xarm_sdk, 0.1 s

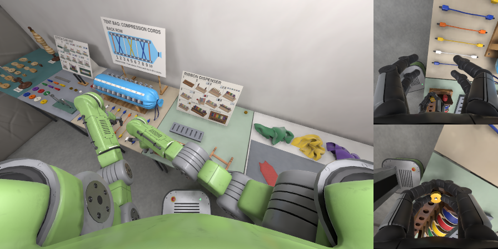R 401 227 64, 0 0 -100, 100 9 0, 0, tips 18 -3 145, 18 6 145, -18 17 146, -18 -17 146. L 466 422 177, 10 13 -99, 96 -28 6, 69, tips 18 43 147, 18 -43 147, -18 -43 147, -18 43 147. Base. Head 0 57. Camera 103 3 800, 54 0 -84, 0 -100 0
right.set_servo_cartesian([400.5, 226.9, 64.2, -179.7, -0.2, 95.3])
right.set_gripper_position(0)
right.move_thumb(18.4, -3.4, 145.3)
right.move_index(18.4, 5.7, 145.5)
right.move_middle(-18.4, 17.1, 145.9)
right.move_ring(-18.4, -17.0, 145.6)
left.set_servo_cartesian([466.2, 422.5, 176.8, 176.6, -8.6, 74.5])
left.set_gripper_position(467)
left.move_thumb(18.2, 42.7, 146.7)
left.move_index(18.4, -42.6, 146.6)
left.move_middle(-18.4, -42.5, 146.7)
left.move_ring(-18.4, 42.6, 147.0)
base.move(0.0, 0.0, 0.0)
head.move(0.1, 57.2)

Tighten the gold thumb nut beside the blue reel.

right.set_servo_cartesian([401.6, 226.9, 64.4, -179.7, -0.1, 89.6])
right.move_thumb(18.4, 23.6, 126.9)
right.move_index(18.4, -33.0, 116.6)
right.move_middle(-18.4, -24.1, 120.1)
right.move_ring(-18.4, 23.1, 120.9)
left.set_servo_cartesian([466.2, 422.5, 176.7, 176.6, -8.6, 74.5])
left.set_gripper_position(470)
left.move_thumb(18.2, 42.3, 146.8)
left.move_index(18.4, -42.3, 146.6)
left.move_middle(-18.4, -42.2, 146.8)
left.move_ring(-18.4, 42.3, 147.0)
head.move(-0.1, 57.2)
